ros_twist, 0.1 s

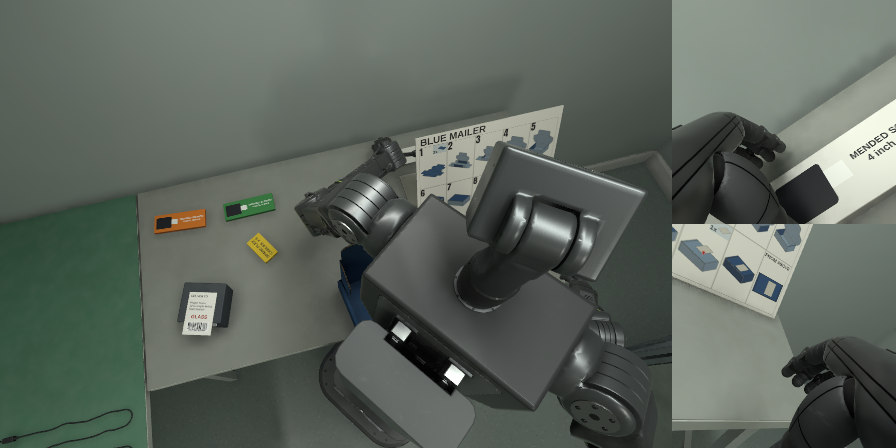R 381 -213 908, 14 14 -98, 93 34 17, 76, tips 13 -5 105, 18 84 105, 4 84 105, -10 84 102, -23 83 88. L 478 412 831, 16 -7 -98, -56 -83 -3, 80, tips 13 7 104, 18 -86 105, 3 -85 105, -11 -86 102, -23 -85 87. Base. Camera -165 43 1947, 29 28 -92, 65 -76 -3

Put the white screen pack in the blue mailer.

right_twist: {linear: {x: 0.000, y: 0.000, z: 0.000}, angular: {x: 0.00, y: 0.00, z: 0.00}}
right_gripper: {position: 0.076}
right_thumb: {thumb_x: 0.000, thumb_y: 0.000, thumb_z: 0.000}
right_index: {index_x: 0.000, index_y: 0.000, index_z: 0.000}
right_middle: {middle_x: 0.000, middle_y: 0.000, middle_z: 0.000}
right_ring: {ring_x: 0.000, ring_y: 0.000, ring_z: 0.000}
right_little: {little_x: 0.000, little_y: 0.000, little_z: 0.000}
left_twist: {linear: {x: -0.003, y: 0.004, z: -0.014}, angular: {x: 0.00, y: 0.00, z: 0.00}}
left_gripper: {position: 0.079}
left_thumb: {thumb_x: 0.000, thumb_y: 0.000, thumb_z: 0.000}
left_index: {index_x: 0.000, index_y: 0.000, index_z: 0.000}
left_middle: {middle_x: 0.000, middle_y: 0.000, middle_z: 0.000}
left_ring: {ring_x: 0.000, ring_y: 0.000, ring_z: 0.000}
left_little: {little_x: 0.000, little_y: 0.000, little_z: 0.000}
cmd_vel: {linear: {x: 0.000, y: 0.000}, angular: {z: 0.00}}
